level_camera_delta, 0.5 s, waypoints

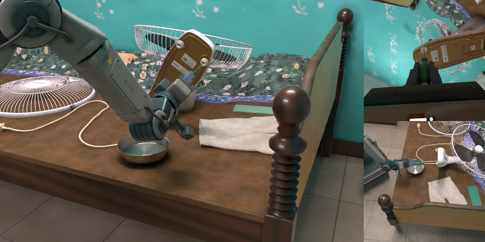R 6 297 980, 38 -17 91, -61 69 39, 20. Camera 1007, -1 39 92, 100 2 0

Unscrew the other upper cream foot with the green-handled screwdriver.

R500500502441517372480
